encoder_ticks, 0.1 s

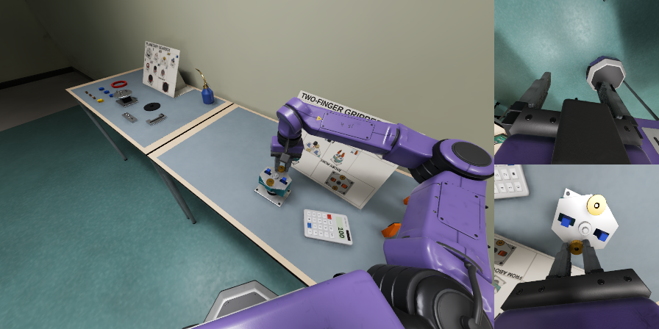R joints 106 60 82 111 62 112 -146, 472 -242 916, 0 0 -100, 35 94 0, 25. L joints 163 82 47 97 -4 -163 88, 398 481 1074, 0 0 -100, 0 -100 0, 94. Torso joints 650. Base. Head -15 48. Camera 126 -20 1364, 65 -17 -74, -26 -97 0
3249,2726,2977,3306,2754,3327,386,25,3899,2975,2583,3153,2008,196,3052,94,650,0,0,2048,1877,2595

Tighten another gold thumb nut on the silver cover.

3218,2729,3010,3308,2733,3346,749,0,3899,2974,2584,3152,2008,196,3052,94,650,0,0,2048,1878,2595
